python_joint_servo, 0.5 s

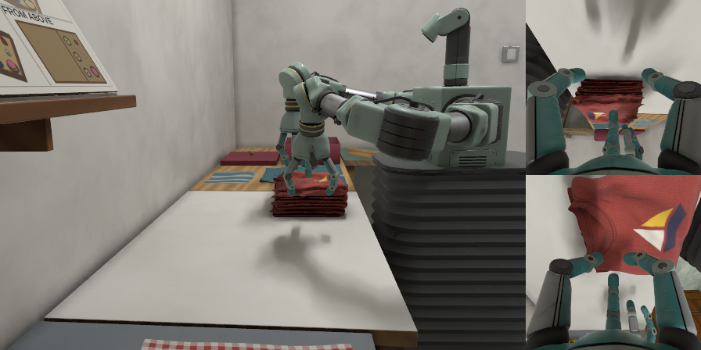R joints 102 10 -86 91 141 -118 -24, 469 18 148, 0 -1 -100, -83 56 0, 34, tips 0 -25 147, 21 13 146, -21 12 146. L joints 90 54 -77 116 136 -99 -56, 437 185 121, 1 -36 -93, 86 48 -18, 89, tips 0 53 146, 46 -26 146, -46 -26 146. Torso joints 232. Base. Camera 494 1299 368, 5 -98 -20, -100 -5 -2
right.servo_j([1.776, 0.178, -1.503, 1.594, 2.463, -2.058, -0.427])
right.gripper.move(0.034)
right.move_thumb(0.000, -0.025, 0.147)
right.move_index(0.021, 0.013, 0.146)
right.move_middle(-0.021, 0.012, 0.146)
left.servo_j([1.579, 0.944, -1.350, 2.022, 2.366, -1.731, -0.974])
left.gripper.move(0.089)
left.move_thumb(0.000, 0.053, 0.146)
left.move_index(0.046, -0.026, 0.146)
left.move_middle(-0.046, -0.026, 0.146)
torso.move(0.232)
base.move(0.000, 0.000, 0.000)

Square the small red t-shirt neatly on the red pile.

right.servo_j([1.749, 0.096, -1.504, 1.486, 2.425, -2.047, -0.445])
right.move_thumb(0.000, -0.026, 0.147)
right.move_index(0.022, 0.013, 0.146)
left.servo_j([1.570, 0.952, -1.344, 2.019, 2.366, -1.724, -0.989])
left.gripper.move(0.090)
